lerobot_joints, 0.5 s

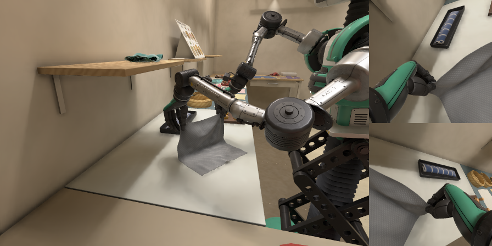R joints 125 14 -129 113 74 -65 132, 453 -20 134, -3 13 -99, 88 -47 -8, 0, tips 15 41 125, 20 51 126, 5 48 126, -12 47 122, -28 49 109. L joints 52 38 -39 88 62 -75 -2, 570 170 129, -13 -4 -99, -83 55 9, 0, tips 15 -40 125, 23 -50 126, 4 -48 126, -13 -47 122, -28 -49 109. Torso joints 281. Base. Camera 288 868 406, 34 -88 -33, -93 -36 0
{"right_j1.pos": 124.6, "right_j2.pos": 13.8, "right_j3.pos": -129.5, "right_j4.pos": 113.1, "right_j5.pos": 73.5, "right_j6.pos": -64.6, "right_j7.pos": 132.0, "right_grip.pos": 0, "right_thumb_x.pos": 15.5, "right_thumb_y.pos": 41.1, "right_thumb_z.pos": 124.7, "right_index_x.pos": 20.4, "right_index_y.pos": 51.4, "right_index_z.pos": 125.9, "right_middle_x.pos": 4.9, "right_middle_y.pos": 48.3, "right_middle_z.pos": 126.1, "right_ring_x.pos": -12.3, "right_ring_y.pos": 47.4, "right_ring_z.pos": 121.8, "right_little_x.pos": -27.9, "right_little_y.pos": 49.0, "right_little_z.pos": 108.9, "left_j1.pos": 52.1, "left_j2.pos": 37.9, "left_j3.pos": -39.4, "left_j4.pos": 87.9, "left_j5.pos": 62.2, "left_j6.pos": -74.6, "left_j7.pos": -1.6, "left_grip.pos": 0, "left_thumb_x.pos": 15.4, "left_thumb_y.pos": -40.0, "left_thumb_z.pos": 124.8, "left_index_x.pos": 22.5, "left_index_y.pos": -50.2, "left_index_z.pos": 125.6, "left_middle_x.pos": 4.4, "left_middle_y.pos": -47.7, "left_middle_z.pos": 125.7, "left_ring_x.pos": -12.7, "left_ring_y.pos": -47.2, "left_ring_z.pos": 121.6, "left_little_x.pos": -28.0, "left_little_y.pos": -49.1, "left_little_z.pos": 109.4, "t1.pos": 281.1, "forward.pos": 0.0, "left.pos": 0.0, "turn_left.pos": 0.0}

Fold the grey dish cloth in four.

{"right_j1.pos": 123.3, "right_j2.pos": 11.9, "right_j3.pos": -128.6, "right_j4.pos": 114.3, "right_j5.pos": 70.2, "right_j6.pos": -68.1, "right_j7.pos": 136.1, "right_grip.pos": 1, "right_thumb_x.pos": 17.2, "right_thumb_y.pos": 61.9, "right_thumb_z.pos": 115.6, "right_index_x.pos": 19.4, "right_index_y.pos": 36.6, "right_index_z.pos": 119.7, "right_middle_x.pos": 4.7, "right_middle_y.pos": 41.9, "right_middle_z.pos": 122.0, "right_ring_x.pos": -12.3, "right_ring_y.pos": 47.3, "right_ring_z.pos": 121.8, "right_little_x.pos": -27.9, "right_little_y.pos": 48.9, "right_little_z.pos": 108.9, "left_j1.pos": 48.1, "left_j2.pos": 40.8, "left_j3.pos": -37.6, "left_j4.pos": 91.8, "left_j5.pos": 62.7, "left_j6.pos": -70.9, "left_j7.pos": -1.9, "left_grip.pos": 0, "left_thumb_x.pos": 17.5, "left_thumb_y.pos": -62.1, "left_thumb_z.pos": 115.7, "left_index_x.pos": 19.7, "left_index_y.pos": -36.6, "left_index_z.pos": 119.7, "left_middle_x.pos": 4.2, "left_middle_y.pos": -41.6, "left_middle_z.pos": 121.8, "left_ring_x.pos": -12.7, "left_ring_y.pos": -47.1, "left_ring_z.pos": 121.6, "left_little_x.pos": -27.9, "left_little_y.pos": -49.6, "left_little_z.pos": 109.3, "t1.pos": 280.3, "forward.pos": 0.0, "left.pos": 0.0, "turn_left.pos": 0.0}
